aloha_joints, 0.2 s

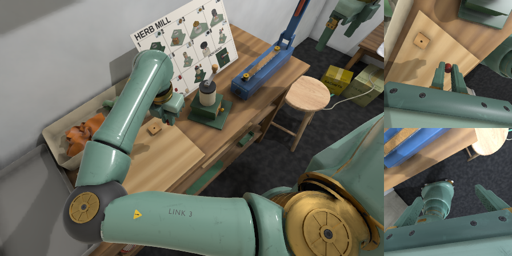R joints 137 55 -101 119 154 -118 103, 424 -238 246, 0 0 -100, 0 -100 0, 110. L joints 113 61 -95 108 133 -114 32, 493 316 143, 0 1 -100, -79 -61 0, 15. Torso joints 229. Base. Camera 158 376 641, 47 -19 -86, -48 -87 -7
[1.974, 1.071, -1.649, 1.879, 2.324, -1.987, 0.552, 0.13, 2.384, 0.961, -1.762, 2.079, 2.693, -2.053, 1.797, 1.00, 0.229, 0.000, 0.000, 0.000]

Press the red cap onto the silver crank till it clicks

[2.016, 0.900, -1.651, 1.812, 2.381, -1.992, 0.658, 0.00, 2.384, 0.963, -1.762, 2.079, 2.692, -2.052, 1.796, 1.00, 0.229, 0.000, 0.000, 0.000]
